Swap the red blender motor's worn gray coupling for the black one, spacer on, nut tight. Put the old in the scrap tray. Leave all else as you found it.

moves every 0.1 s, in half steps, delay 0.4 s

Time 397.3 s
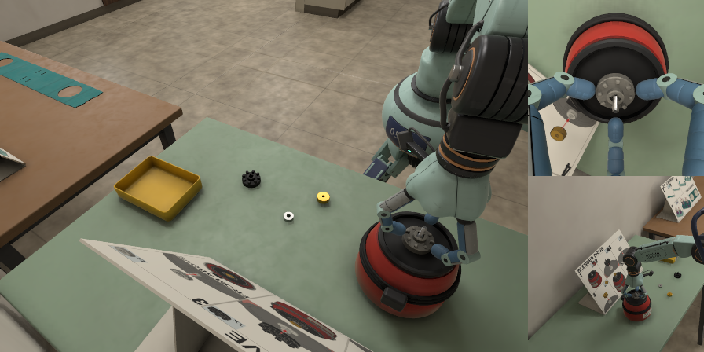C545 R556601317500600500598500481047t500468633i527515633m473515633e586509393

R500508500
hold
hold
Rt500504500i495497500m505498500
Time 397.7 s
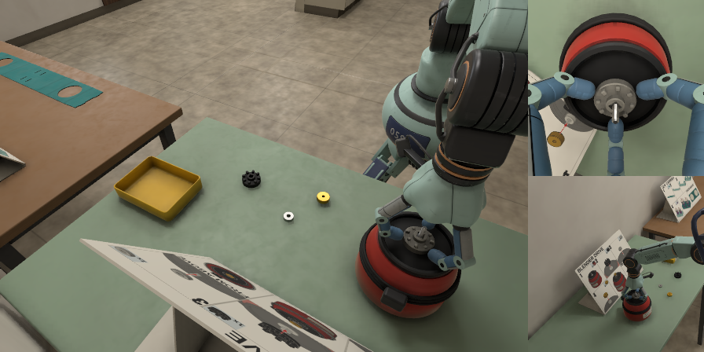C545 R556604317500600500598500481047t500468633i527515633m473515633e586510392

hold
Rm505498500
Rt500506500i499500500m505497500
Rt500503499i497499499m502498499
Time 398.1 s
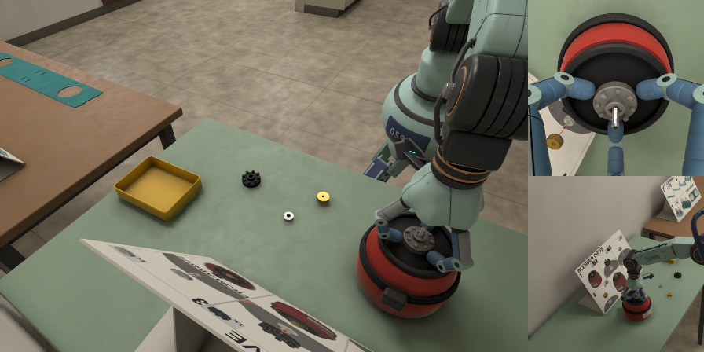C545 R556605317500600500598500481047t500468633i527515633m473515633e586510392

Rt500505498i494497497m505497497
Rt500505497i492495495m507496495
hold
hold
Ri494496497m506496497
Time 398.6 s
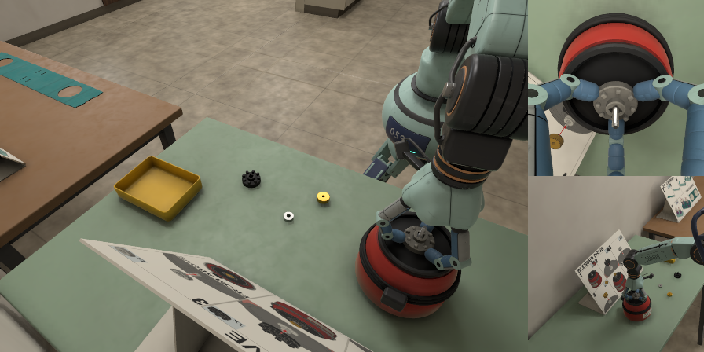C545 R556605317500600500598500481038t500473633i524514633m477514634e586510392

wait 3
R500496500
R500494500
R500492500
R498492500
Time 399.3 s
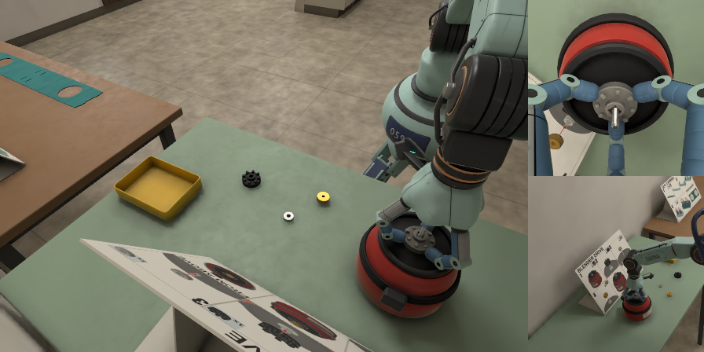C545 R556605317500600500598500481036t500473633i523513632m478513632e586510392

R498492500
R500494500
R500494500t500506497i493496497m507496497
Ri492495497
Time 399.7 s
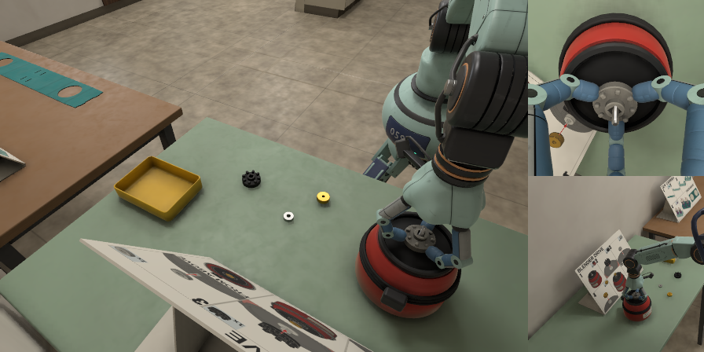C545 R556604317500600500598500481036t500473633i523513632m478513632e586510392

hold
Rm507495496
hold
hold
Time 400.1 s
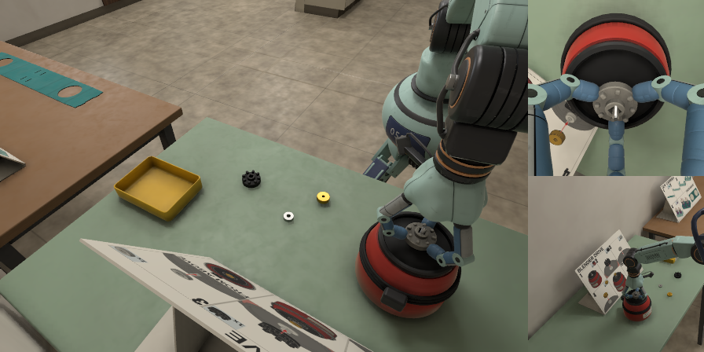C545 R556602317500600500598500481036t500473633i523513632m478514632e586510393

R500498500
R500496500
R500492500
R500486500
